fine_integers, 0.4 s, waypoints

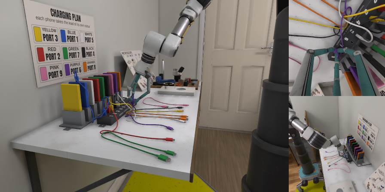R 541 -259 43, 40 -10 -91, 91 4 40, 4, tips 0 -16 201, 5 2 201, -3 1 201. Base. Camera 214 562 286, 30 -92 -25, -95 -30 -2
54094,-25862,4347,19286,19715,3103,378,0,-1625,20054,519,214,20061,-286,95,20086,0,0,0

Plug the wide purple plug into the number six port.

53213,-25866,4635,19267,19713,3112,553,0,-183,19583,-988,-535,19372,1315,-769,19295,-6,2,-2
